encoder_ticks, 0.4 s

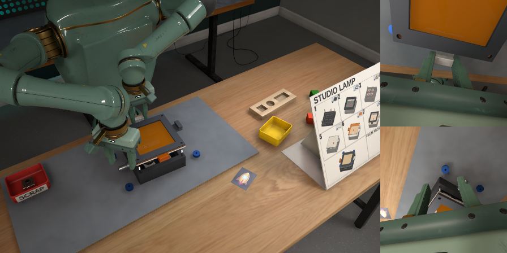R joints 123 42 -113 93 -104 98 -106, 543 -242 151, 0 0 -100, -83 -55 0, 50. L joints 125 -6 -110 98 134 -78 105, 382 -88 113, 0 -1 -100, -20 -98 1, 31. Torso joints 254. Base. Camera 1107 -466 828, -56 46 -69, 64 77 -1
3451,2526,762,3112,861,3164,837,50,3471,1983,797,3162,3577,1163,3247,31,254,0,0,2048

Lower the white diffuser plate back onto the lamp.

3451,2526,762,3112,861,3164,838,50,3447,1977,776,3169,3531,1191,3255,21,254,0,0,2048
